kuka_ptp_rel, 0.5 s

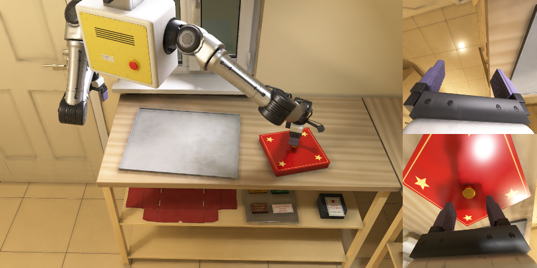R joints -34 66 4 86 68 -57 78, 245 -632 111, 1 0 -100, -99 -12 -1, 62. L joints -42 -9 25 138 10 -96 -24, 111 324 148, 0 0 -100, 0 -100 0, 94. Torso joints 654. Base. Camera -1067 -747 1319, 66 29 -69, 40 -92 0

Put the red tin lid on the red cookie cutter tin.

R: PTP_REL {A1 -16.84, A2 -2.75, A3 13.12, A4 22.41, A5 -9.65, A6 -4.91, A7 16.35}
R: GRIP(93.6)
